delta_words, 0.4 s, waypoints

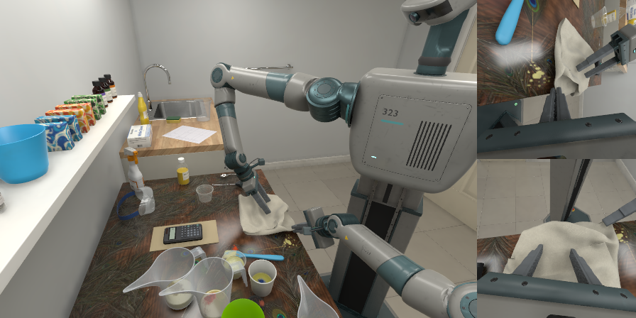R 126 688 873, 53 85 -6, -10 0 -99, 70. L 222 684 723, -33 67 67, -29 -74 60, 3. Camera 1508, 0 46 89, 100 0 0

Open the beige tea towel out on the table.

R left 34 down 2 near 17 ccw 3 open 1 L left 26 near 11 tipaway 0 open 2
